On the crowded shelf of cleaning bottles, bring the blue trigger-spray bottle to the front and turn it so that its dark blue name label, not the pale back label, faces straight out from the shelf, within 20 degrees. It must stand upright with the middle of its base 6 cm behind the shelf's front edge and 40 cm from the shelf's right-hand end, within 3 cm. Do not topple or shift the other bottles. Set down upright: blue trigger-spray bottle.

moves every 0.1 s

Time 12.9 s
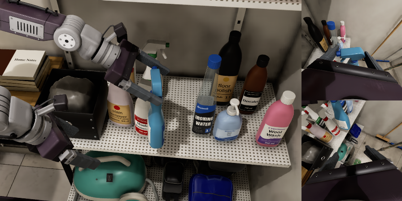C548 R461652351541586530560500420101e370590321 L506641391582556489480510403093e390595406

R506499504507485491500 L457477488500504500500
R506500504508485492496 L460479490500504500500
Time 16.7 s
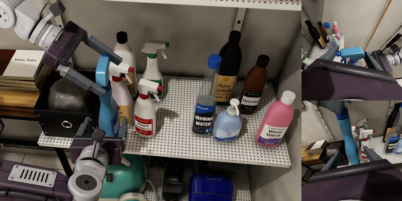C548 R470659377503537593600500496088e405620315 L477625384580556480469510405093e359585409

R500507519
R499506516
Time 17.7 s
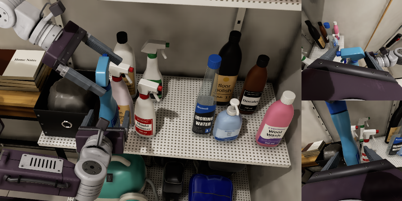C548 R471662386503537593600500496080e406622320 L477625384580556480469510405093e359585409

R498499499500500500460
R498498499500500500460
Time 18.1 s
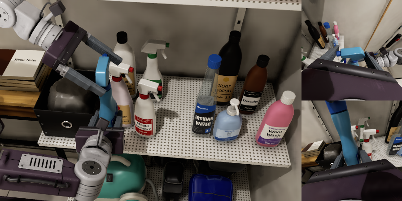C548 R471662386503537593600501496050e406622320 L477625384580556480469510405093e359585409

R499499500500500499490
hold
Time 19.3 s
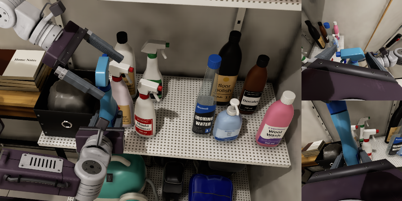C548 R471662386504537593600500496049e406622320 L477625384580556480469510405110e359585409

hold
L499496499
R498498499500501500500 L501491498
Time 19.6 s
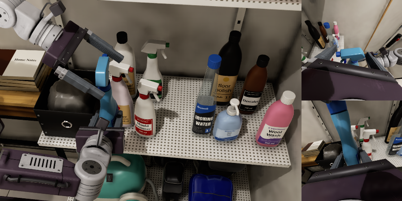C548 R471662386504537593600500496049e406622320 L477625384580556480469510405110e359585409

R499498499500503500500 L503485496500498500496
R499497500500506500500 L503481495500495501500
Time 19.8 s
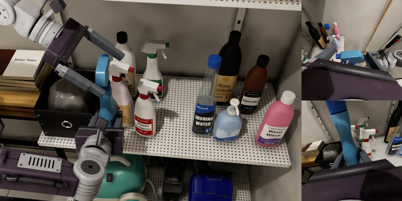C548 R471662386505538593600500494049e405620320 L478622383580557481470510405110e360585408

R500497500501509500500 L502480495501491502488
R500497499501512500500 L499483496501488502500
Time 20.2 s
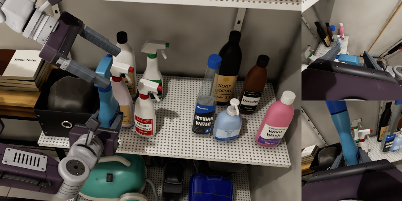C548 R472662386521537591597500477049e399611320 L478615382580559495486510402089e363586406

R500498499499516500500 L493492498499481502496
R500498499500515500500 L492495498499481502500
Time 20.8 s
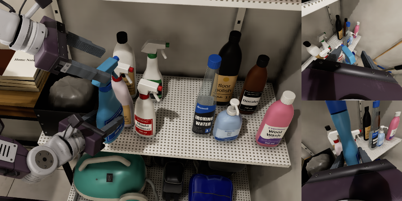C548 R473662385549537579585500447049e388600323 L474613381573563525527506404073e372588397

R499498499500513499500 L492503499497482501491
R500498499500513500500 L492505499497484501500
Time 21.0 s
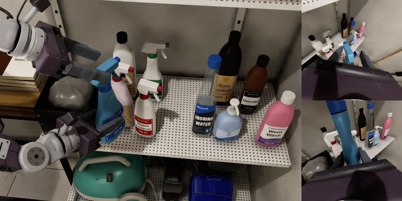C548 R473662385557537573579500439049e385598325 L472614381569565533540504408064e376590393

R500498499500512500500 L493506499497485501496
R499497499500511500500 L495506501497486501500
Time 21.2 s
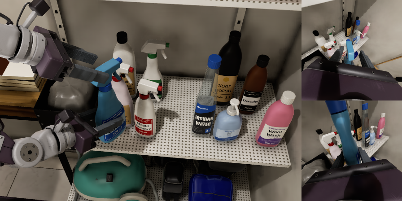C548 R474662385563538568573500432049e382597326 L471615380564566539550502413060e379593390

R499497499500510500500 L498508503498488501496
R499498499500508500500 L501511505499490500500
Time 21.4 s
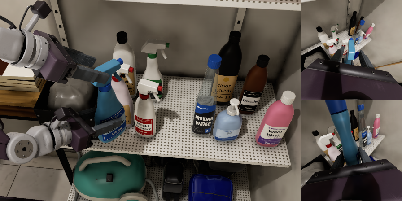C548 R474662385568538562567500426049e380596328 L470617381560567543558501418056e382595387

R499498499500506499500 L505513507499493500500
L508513509
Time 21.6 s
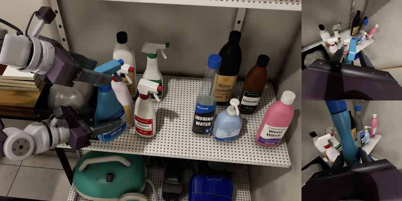C548 R474662384571538559564500423049e379595328 L472620382557568546562500422056e384596386

R499498500501501500500 L508511509
L506509506500500500500
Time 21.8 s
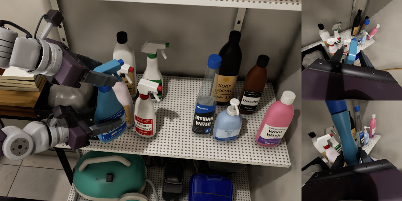C548 R474662384572538558563500422049e379595329 L474623384557568546563500422056e385596387

L503505504
R498498500500500499500
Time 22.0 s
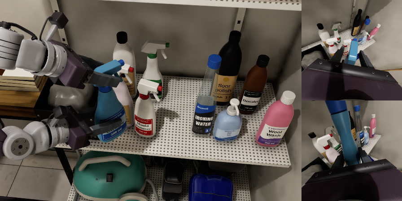C548 R474662384572538559563501422049e379595329 L475624385557568547563501422056e385596388

hold
hold
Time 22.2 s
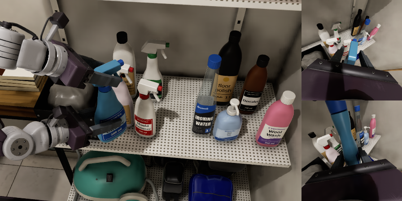C548 R474662384572537558563500422049e379595329 L475624385557568546563500422056e385596388

L498499500500500500460
L499499500500500500460
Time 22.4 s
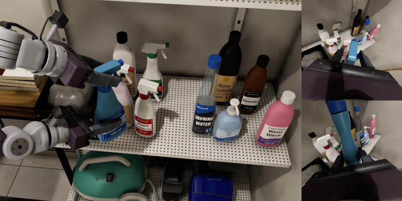C548 R474662384572537558563500422049e379595329 L475624385557568546563500422056e385596388

L499499500500500500460
L498499499500500500460
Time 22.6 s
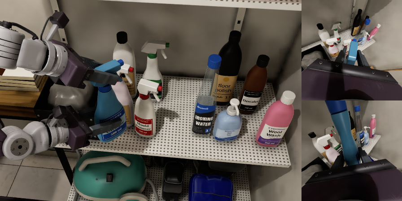C548 R474662384572537558563500422049e379595329 L475624385557568546563500422039e386597388

L498499500500500500475
hold
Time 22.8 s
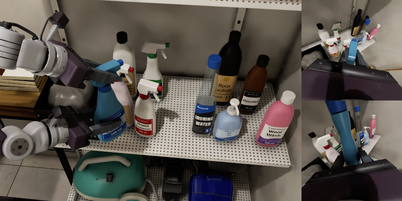C548 R474662384572537558563500422049e379595329 L475624385557568546563500422025e386597388

hold
hold
R499498500500500500538
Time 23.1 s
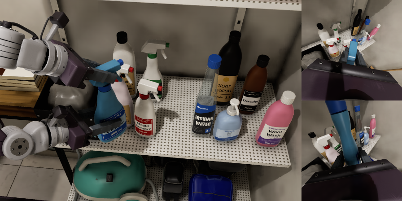C548 R474662384572537558563500422049e379595329 L475624385557568546563500422025e386597388

hold
hold
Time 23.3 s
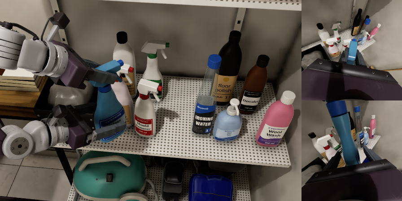C548 R474662385572537558563500422087e379595329 L475625385557568546563501422025e386597388

R498500499 L498498500500500499500
hold
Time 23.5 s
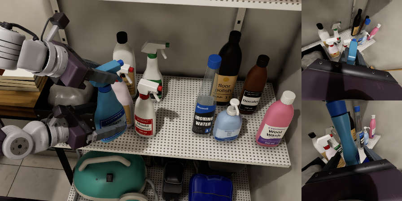C548 R474662384572537558563500422087e379595329 L475625386557568546563500422025e385596388

L498497499
R496498498 L498497499
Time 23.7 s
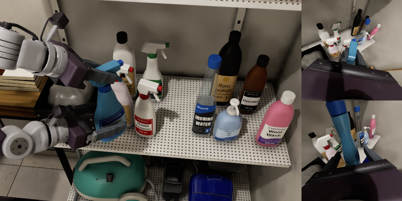C548 R474662384572537558563500422087e379595329 L475625385557568546563500422025e385596388

R492496495
R487493490 L501500501500501500500
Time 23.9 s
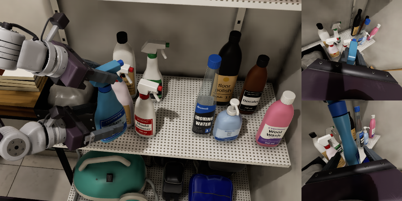C548 R472661383572537558563500422087e377594328 L475625385557568546563500422025e385596388

R482490486 L506502502500503500500
R479489483 L513506503500506500500
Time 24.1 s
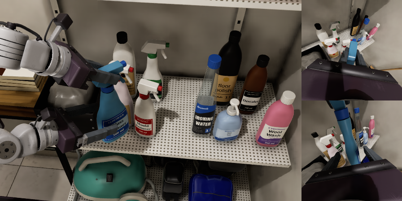C548 R468659380572537558563500422087e374592326 L478626386558568544561500420025e386596388

R476488482 L518510504500508500500
R476487482 L524514506500510500500
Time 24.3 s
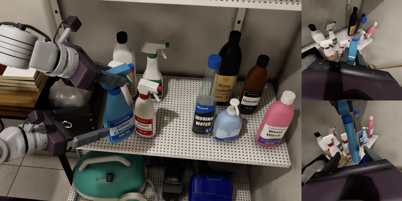C548 R463656376572537558563500422087e369590324 L482629387561568541555500417025e386596390

R477488482 L529516508500512500500
R480490484 L534519509500515500500
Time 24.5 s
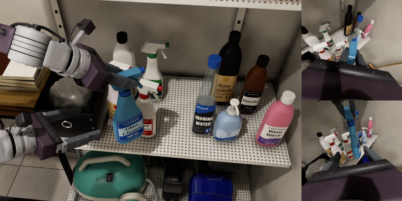C548 R459654372572537558563500422087e363588321 L489633388565568535547500412025e388596392

R482491486 L538522510501517500500
R485492488 L540524511501518500500
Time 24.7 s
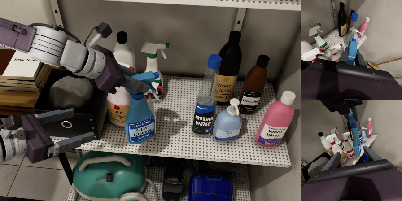C548 R455652369572537558563500422087e359586320 L498639390569568526536500407025e391597394

R487493490 L541525512500518500500
R490495493 L539524513500517500500
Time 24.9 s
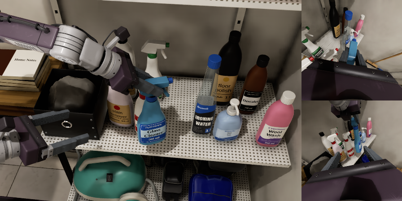C548 R453651367572537558563500422087e355586319 L507645393571568517523499403025e395600397

L537522515501517500500
L533520516501516500500
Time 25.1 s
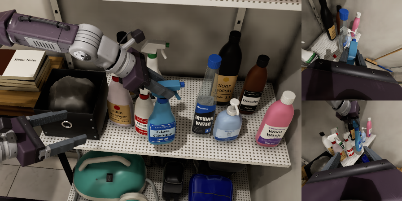C548 R452651367572537558563500422087e354585318 L515650396572568508512500401025e401604400

L529519518500514499500
L523518519500513499500
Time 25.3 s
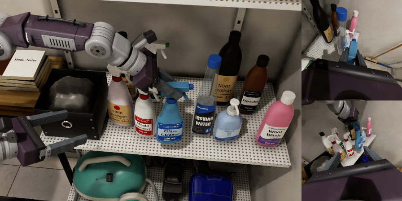C548 R452651367572537558563500422087e354585318 L522655400573568501502499400025e407609404

L518516518501511499500
L512516515501508499500
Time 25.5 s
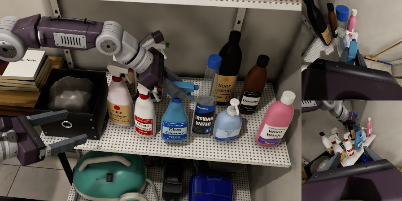C548 R452651367572537558563500422087e354585318 L525659403573568496494500400025e411614407

L508517511500506500500
L503518507
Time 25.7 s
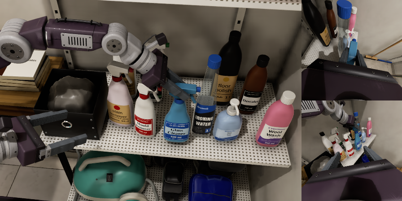C548 R452651367572537558563500422087e354585318 L527663406573568493490499400025e413617410

L500516503501501500500
L498512500
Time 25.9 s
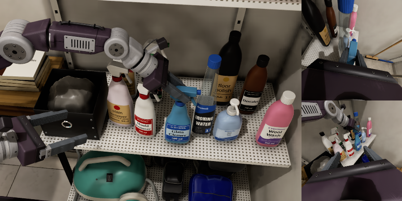C548 R452651367572538558563500422087e354585318 L528667406573568493490501401025e414618410

L497506499
L497502499
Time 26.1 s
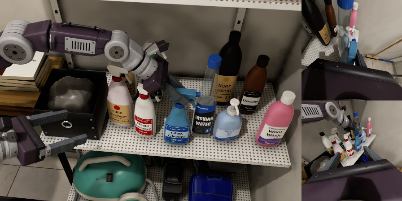C548 R452651367572537558563500422087e354585318 L527669406573568493490500400025e414618410

L498501499
hold
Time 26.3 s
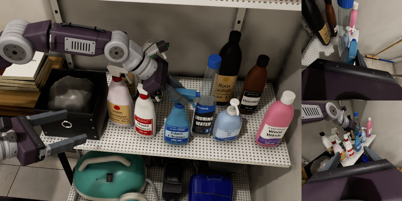C548 R452651367572537558563500422087e354585318 L527669406573568493490501400025e414618410

hold
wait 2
L498500500
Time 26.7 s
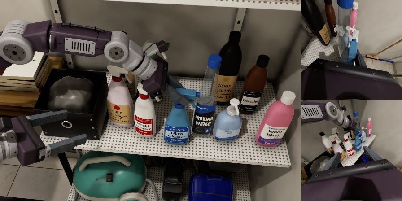C548 R452651367572537558563500422087e354585318 L527669406573568493490501400025e414618410

L498501500
hold
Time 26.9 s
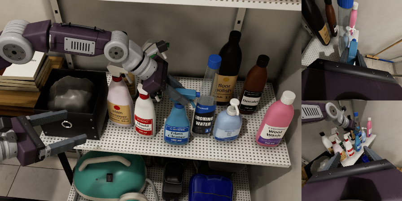C548 R452651367572537558563500422087e354585318 L527669406573568493490501400025e414618410

hold
L499501499500500500531
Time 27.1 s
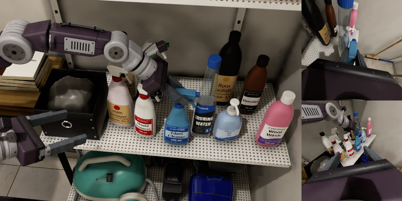C548 R452651367572537558563500422087e354585318 L527669406573568493490501400025e414618410

hold
hold
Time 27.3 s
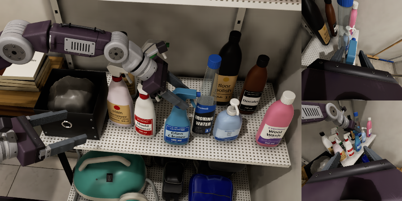C548 R452651367572537558563500422087e354585318 L527670406573568493490500400056e414618410

hold
hold
hold
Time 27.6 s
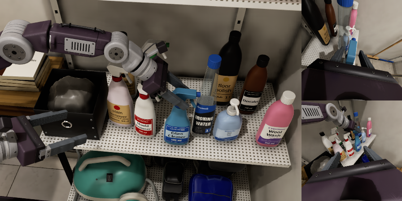C548 R452651367572537558563500422087e354585318 L527669406573568493490500400056e414618410

L499498500
L499493500500500499500
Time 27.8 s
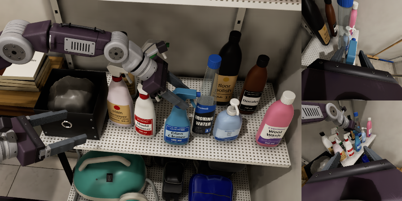C548 R452651367572537558563500422087e354585318 L527669406573568493490500400056e414618410

L499487500499500498500
L500480499499500497500
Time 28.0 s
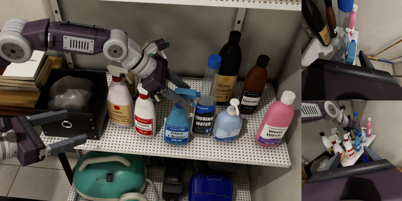C548 R452651367572537558563500422087e354585318 L527666406574566492490500400056e413617410

L500475497500500496500
L499471492500500496500
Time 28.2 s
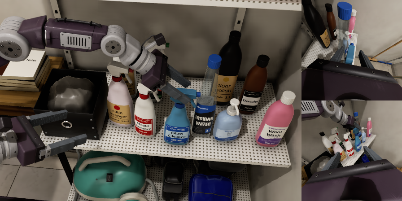C548 R452651367572537558563500422087e354585318 L528661405576564493490500400056e412616410

L497468486500500496500
L495471481
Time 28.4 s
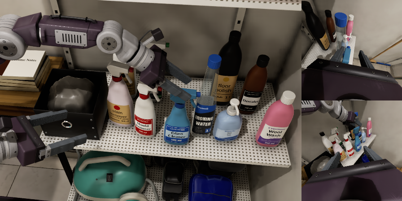C548 R452651367572537558563500422087e354585318 L527654402578562492490500400056e410614409

L494475479
L494479479
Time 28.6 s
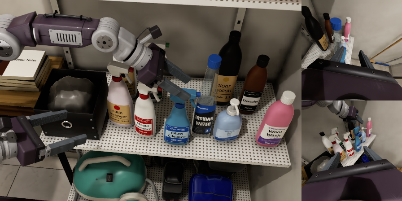C548 R452651367572537558563500422087e354585318 L526649397578562493490500400056e409612407

L494482482
L494485484
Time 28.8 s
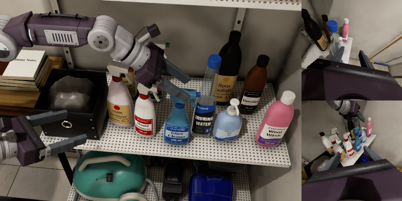C548 R452651367572537558563500422087e354585318 L525646394578562493490500400056e409612405

L495488487
L497493492
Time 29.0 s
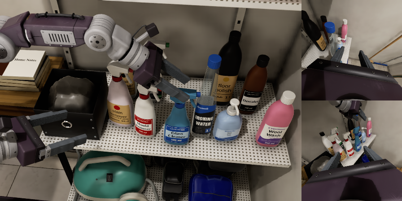C548 R452651367572537558563500422087e354585318 L524644391578562493490500400056e408611404

hold
hold
hold
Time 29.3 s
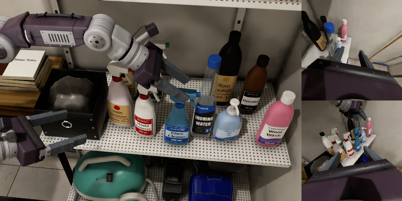C548 R452651367572537558563500422087e354585318 L524644391578562493490500400056e408611403

hold
hold
L499498500
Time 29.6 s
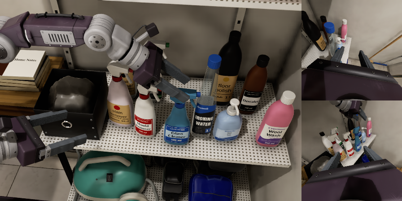C548 R452651367572537558563500422087e354585318 L524644391578562492490500400056e408611403

hold
hold
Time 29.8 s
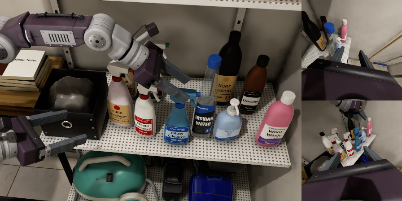C548 R452651367572537558563500422087e354585318 L524644391578562492490500400056e408611403

hold
hold
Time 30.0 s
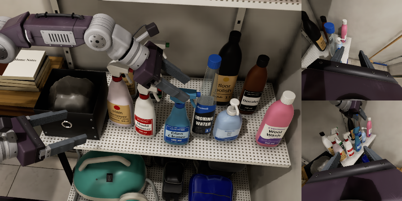C548 R452651367572537558563500422087e354585318 L524644391578562492490500400056e408611403

hold
hold
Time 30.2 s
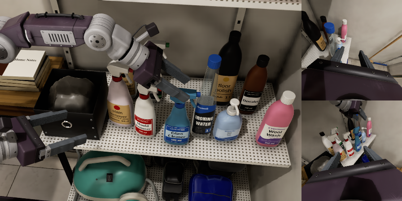C548 R452651367572537558563500422087e354585318 L524644391578562492490500400056e408611403

hold
hold
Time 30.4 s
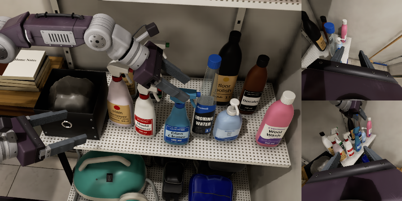C548 R452651367572537558563500422087e354585318 L524644391578562492490500400056e408611403

done
